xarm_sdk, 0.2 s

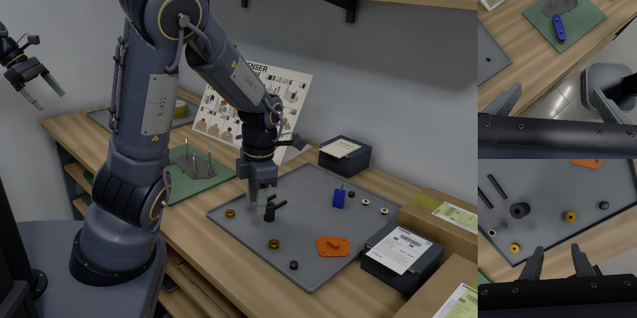R 190 -428 112, 1 1 -100, -95 -31 -1, 42. L 538 172 225, -2 -57 -82, -100 4 0, 110. Base. Camera -522 -411 607, 88 3 -47, 3 -100 0
right.set_servo_cartesian([189.5, -427.6, 111.8, -179.5, 0.4, -71.6])
right.set_gripper_position(326)
left.set_servo_cartesian([537.8, 171.9, 225.1, 180.0, -35.0, -92.1])
left.set_gripper_position(850)
base.move(0.0, 0.0, 0.0)

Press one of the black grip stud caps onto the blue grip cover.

right.set_servo_cartesian([156.6, -460.9, 102.9, -180.3, 0.0, -71.6])
right.set_gripper_position(280)
left.set_servo_cartesian([537.9, 171.9, 225.1, 180.0, -35.0, -92.1])
